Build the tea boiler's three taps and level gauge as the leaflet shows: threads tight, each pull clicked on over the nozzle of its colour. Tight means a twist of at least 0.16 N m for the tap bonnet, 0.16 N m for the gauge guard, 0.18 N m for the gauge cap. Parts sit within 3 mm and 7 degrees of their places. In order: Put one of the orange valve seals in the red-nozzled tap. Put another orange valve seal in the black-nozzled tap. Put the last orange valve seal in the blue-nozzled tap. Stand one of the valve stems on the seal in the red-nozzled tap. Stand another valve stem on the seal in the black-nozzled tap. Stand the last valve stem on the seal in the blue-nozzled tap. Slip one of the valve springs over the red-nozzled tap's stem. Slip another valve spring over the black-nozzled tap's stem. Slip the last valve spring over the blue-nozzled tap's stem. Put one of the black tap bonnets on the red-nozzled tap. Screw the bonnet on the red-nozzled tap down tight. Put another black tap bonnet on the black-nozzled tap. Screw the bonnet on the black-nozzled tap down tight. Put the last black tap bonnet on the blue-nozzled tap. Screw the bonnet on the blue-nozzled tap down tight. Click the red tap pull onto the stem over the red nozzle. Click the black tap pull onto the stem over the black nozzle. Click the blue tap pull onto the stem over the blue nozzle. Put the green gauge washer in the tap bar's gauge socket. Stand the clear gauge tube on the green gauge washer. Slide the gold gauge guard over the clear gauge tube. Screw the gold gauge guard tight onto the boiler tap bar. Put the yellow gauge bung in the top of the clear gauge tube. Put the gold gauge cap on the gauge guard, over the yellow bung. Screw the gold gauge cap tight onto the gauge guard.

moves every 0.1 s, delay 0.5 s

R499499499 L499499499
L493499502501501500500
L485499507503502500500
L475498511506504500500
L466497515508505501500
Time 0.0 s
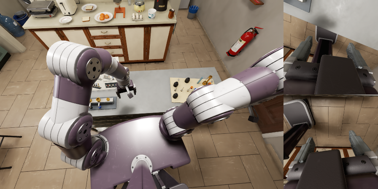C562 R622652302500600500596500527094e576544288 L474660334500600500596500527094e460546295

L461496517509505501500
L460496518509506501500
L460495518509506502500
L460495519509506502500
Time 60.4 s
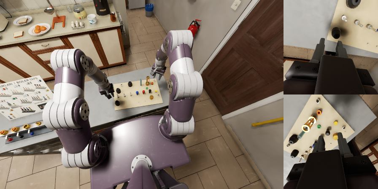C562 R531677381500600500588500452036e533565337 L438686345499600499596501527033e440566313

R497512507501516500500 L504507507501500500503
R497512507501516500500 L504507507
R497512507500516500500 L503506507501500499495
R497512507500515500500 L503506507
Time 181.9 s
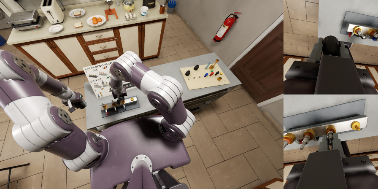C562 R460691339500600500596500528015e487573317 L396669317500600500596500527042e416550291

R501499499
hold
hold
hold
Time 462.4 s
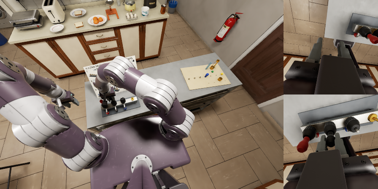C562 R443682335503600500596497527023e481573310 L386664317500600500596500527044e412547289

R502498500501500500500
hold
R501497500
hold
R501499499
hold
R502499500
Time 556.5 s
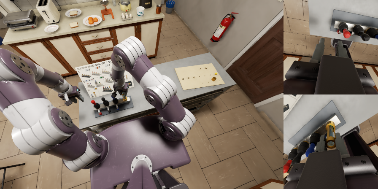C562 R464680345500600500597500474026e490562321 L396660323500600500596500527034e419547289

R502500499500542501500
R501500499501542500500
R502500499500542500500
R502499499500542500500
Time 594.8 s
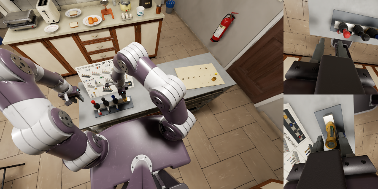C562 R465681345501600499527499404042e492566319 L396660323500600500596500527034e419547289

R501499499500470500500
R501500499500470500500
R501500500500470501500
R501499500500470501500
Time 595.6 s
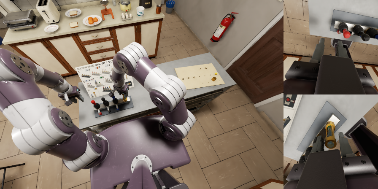C562 R465681345501600500593499464042e492565318 L396660323500600500596500527034e419547289

R502499499500470500500
R501499499500470500500
R501499499500470500500
R501499500500470500500
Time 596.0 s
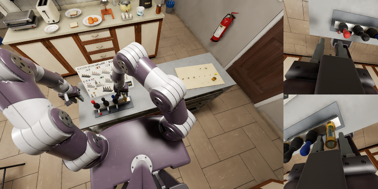C562 R464681345500600500600500510042e492565318 L396660323500600500596500527034e419547289

R501500500500470500500
R501500499500470500500
R501499499500470500500
R501499499500473501500
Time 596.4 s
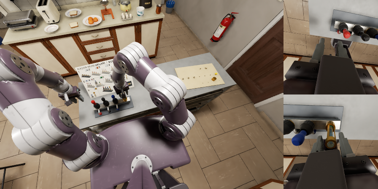C562 R465681345500600500585500553042e492565318 L396660323500600500596500527034e419547289

R501499499500485501500
hold
hold
hold
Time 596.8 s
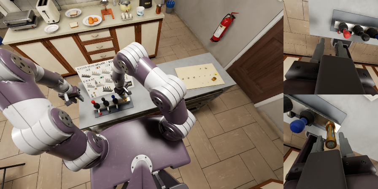C562 R465681345500600500552500585042e492565318 L396660323500600500596500527034e419547289

hold
hold
hold
R502499500500500500497
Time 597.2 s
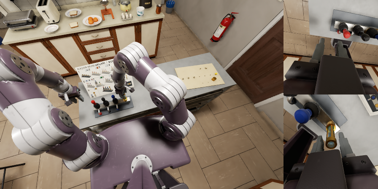C562 R464681345499600500529500596042e492565318 L396660323500600500596500527034e419547289

hold
R501499499501500500497
hold
R501499499500500500497
hold
R501500500500500500497
hold
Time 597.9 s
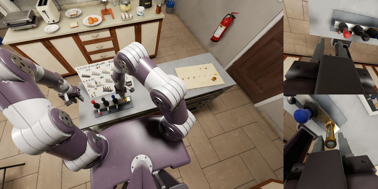C562 R465681345499600500529500596036e492565318 L396660323500600500596500527034e419547289

R502499499500500500497
hold
R501499499500500500497
hold
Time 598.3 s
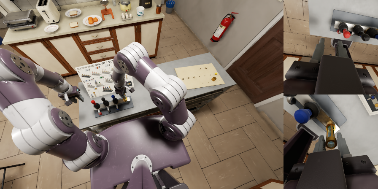C562 R464681345500600500529500596030e492565318 L396660323500600500596500527034e419547289

hold
hold
hold
hold
hold
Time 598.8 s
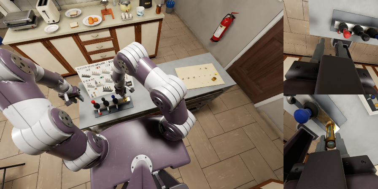C562 R465681345500600500529500596026e492565318 L396660323500600500596500527034e419547289

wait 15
R501499499500505500500
R501499499500520500500
R502499499501533500500
R502499499501535500500
R501499499500526500500
R501499499500518500500
R501500499501514500500
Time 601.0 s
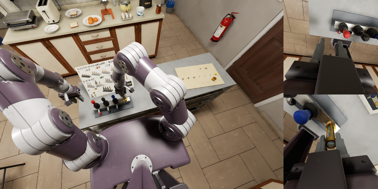C562 R464681345500600500536500593026e492565318 L396660323500600500596500527034e419547289

R501500499500513500500
R501499499500513500500
R501499500500513501500
R501499500500513501500
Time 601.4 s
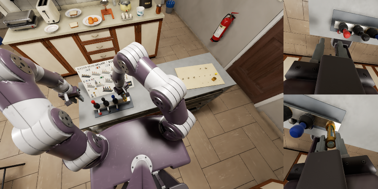C562 R465681345500600500572500569026e492565318 L396660323500600500596500527034e419547289

R502499499500513500500
R502499499500516500500
R502499500500526500500
R502500500500535500500
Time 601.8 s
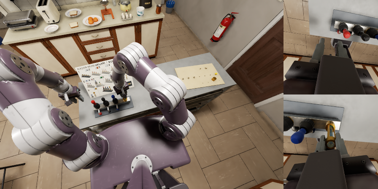C562 R465681345500600501585499553026e492565318 L396660323500600500596500527034e419547289

R501500499500539500500
R501499499500539500500
R501499499500540500500
R501499499500537500500
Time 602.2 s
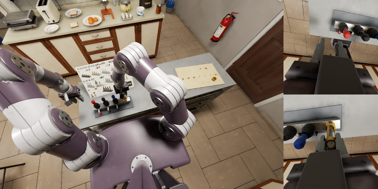C562 R465681345500600500595500531026e492565318 L396660323500600500596500527034e419547289

R501499499500526500500
R501499499500517499500
R502500499500513499500
R501500499500513500500
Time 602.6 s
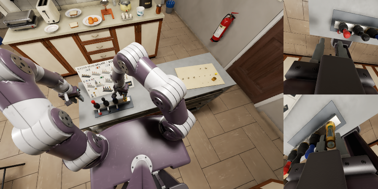C562 R465681345501600500596499474027e492566318 L396660323500600500596500527034e419547289

R501499499500513500500
R502499499500513499500
R502499500500513499500
R502499499500513500500
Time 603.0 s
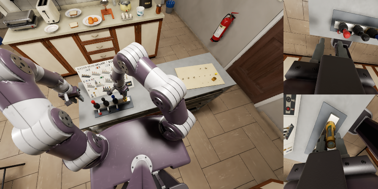C562 R464681345501600500580499440026e492566318 L396660323500600500596500527034e419547289

R501499499500517500500
R501499499499527499500
R501499499499535499500
R502499499500538500500
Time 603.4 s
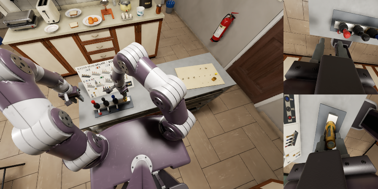C562 R464681345500600500567500426027e492566318 L396660323500600500596500527034e419547289

R501500500500539500500
R501500500500539500500
R501500499500535500500
R501499499500520500500
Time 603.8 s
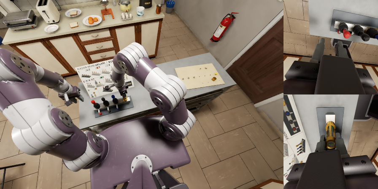C562 R464681345501600499539499408026e492566318 L396660323500600500596500527034e419547289

hold
hold
R501499499500500500516
hold
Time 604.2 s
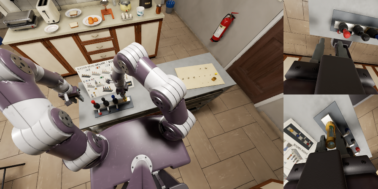C562 R464681345500600499482499402026e492566319 L396660323500600500596500527034e419547289

hold
hold
hold
hold
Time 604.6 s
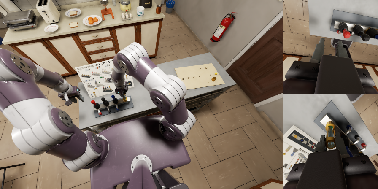C562 R464681345500600499471499404026e492566318 L396660323500600500596500527034e419547289

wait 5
R502499499500496500500
R502499499500485500500
R501499500500474500500
R501499500500470501500
R502500499500470501500
R502500499500470500500
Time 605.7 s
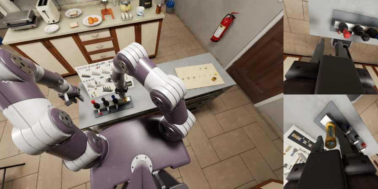C562 R464681345500600499471499404042e492566318 L396660323500600500596500527034e419547289

R501499499500469500500
R501499499500470500500
R501499499500470500500
R501499500500470500500
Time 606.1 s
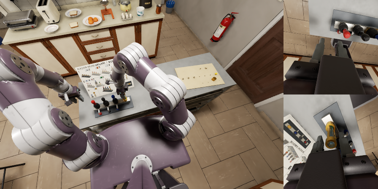C562 R464681345500600499504499400042e492566319 L396660323500600500596500527034e419547289

R501499500500470500500
R502499499500470501500
R502499499500469501500
R501499500500470500500
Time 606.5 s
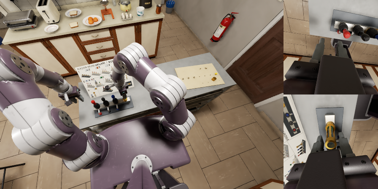C562 R465681345501600499548499412042e492566318 L396660323500600500596500527034e419547289

R501499500500470500500
R501499500500470500500
R501499499500470500500
R501499499500469500500
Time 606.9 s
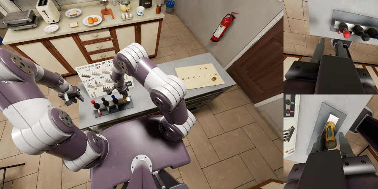C562 R465681345501600500582499443042e492566318 L396660323500600500596500527034e419547289

R501499499500470500500
R501499499500470500500
R501499499500470500500
R501500499500470500500
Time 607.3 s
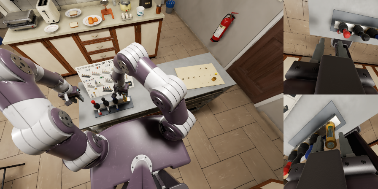C562 R465681345501600500599499486042e492566318 L396660323500600500596500527034e419547289

R501500499500470500500
R501499500500470500500
R502499500500470501500
R502499499500470501500
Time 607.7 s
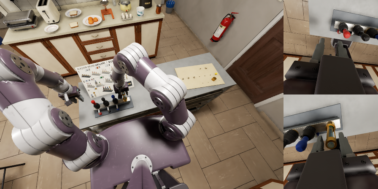C562 R464681345501600500595499532042e492566318 L396660323500600500596500527034e419547289

R501499499500470500500
R501499499500473500500
R501499499500485500500
hold
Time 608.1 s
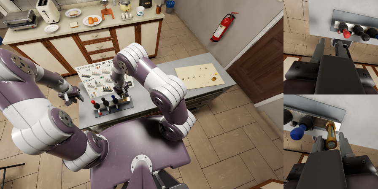C562 R464681345501600500570499571042e492566318 L396660323500600500596500527034e419547289

hold
hold
hold
hold
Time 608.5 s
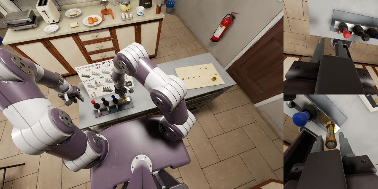C562 R464681345500600500533500595042e492566318 L396660323500600500596500527034e419547289

hold
R502499500500500500497
hold
R501499500501500500497
hold
R501500499500500500497
hold
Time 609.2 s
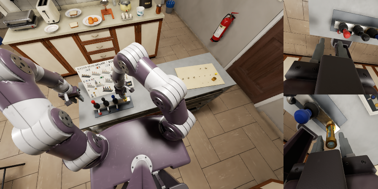C562 R464681345500600500529500596042e492566318 L396660323500600500596500527034e419547289

R501499499500500501497
hold
R502499499500500500497
hold
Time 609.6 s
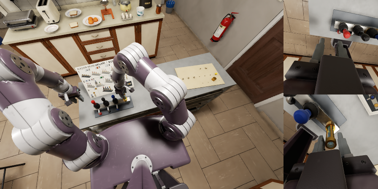C562 R464681345500600501529499596036e492566318 L396660323500600500596500527034e419547289

R501499500500500500497
hold
hold
hold
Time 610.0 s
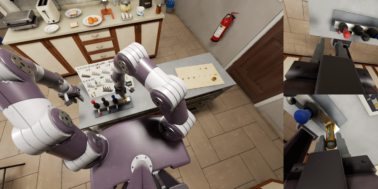C562 R464681345500600500529500596030e492566318 L396660323500600500596500527034e419547289

hold
R501499499
hold
hold
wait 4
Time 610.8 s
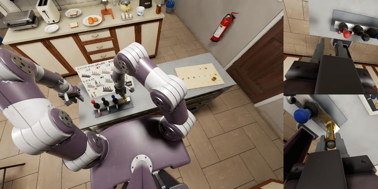C562 R465681345500600500529500596026e492566318 L396660323500600500596500527034e419547289

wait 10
R501499499500504500500
R501499499500518500500
R501499499500531500500
R501499499501536500500
R501499499501537500500
R501500499500536500500
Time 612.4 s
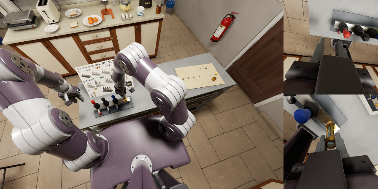C562 R465681345500600500530500595026e492566318 L396660323500600500596500527034e419547289

R501500499500536500500
R501499499500536500500
R501499499500536500500
R501499499500537500500
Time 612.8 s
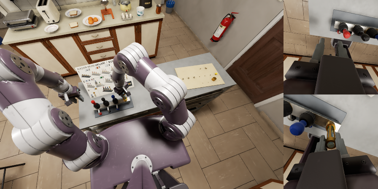C562 R464681345500600500569500573026e492566318 L396660323500600500596500527034e419547289

R501499500500537500500
R501499500500536501500
R501499499500536501500
R501499499500536500500
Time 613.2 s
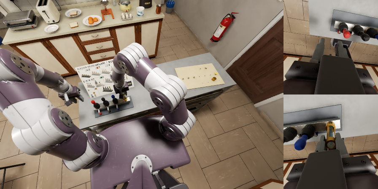C562 R464681345501600500596499527027e492566318 L396660323500600500596500527034e419547289

R502499499500536500500
R502500499500532500500
R501500499500518499500
hold
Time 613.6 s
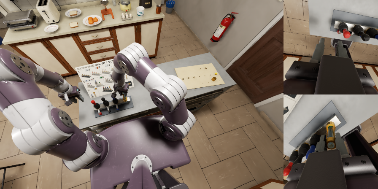C562 R465681345500600500596500472027e492566318 L396660323500600500596500527034e419547289

hold
R501499500500500500515
hold
hold
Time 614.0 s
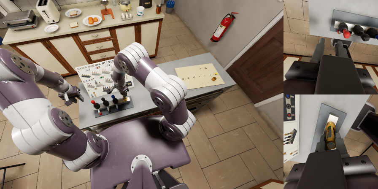C562 R465681345500600500571500430026e492566318 L396660323500600500596500527034e419547289

hold
hold
hold
hold
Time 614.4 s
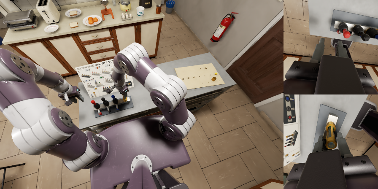C562 R465681345500600500570500429041e492566318 L396660323500600500596500527034e419547289

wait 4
R501500498500500500494
R501500498500496500500
R501499499500480500500
R501499499500463500500
R501499499500454501500
R501499499500453501500
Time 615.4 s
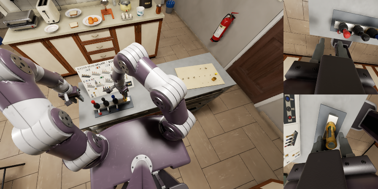C562 R465681345501600500570499429039e492566318 L396660323500600500596500527034e419547289

R502499499500453500500
R502499499500456500500
R501499499500473500500
R501500500500491500500
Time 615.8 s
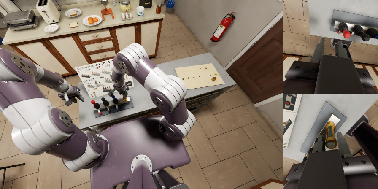C562 R464682345501600500592499461035e492566318 L396660323500600500596500527034e419547289

hold
hold
R501499499500500500495
hold
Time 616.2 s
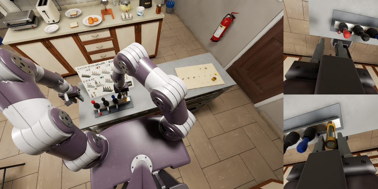C562 R465681345500600500597500525035e492566318 L396660323500600500596500527034e419547289

R501499499500500500495
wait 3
R502499499500500500495
hold
R501499499500500500495
